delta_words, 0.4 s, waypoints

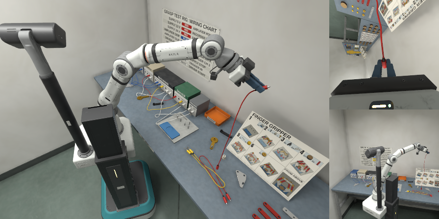R 344 378 525, 80 52 -31, 37 -3 93, 12. Base. Camera 1015, 0 68 73, 100 -1 0

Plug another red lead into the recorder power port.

R right 0 close 12 B500500500
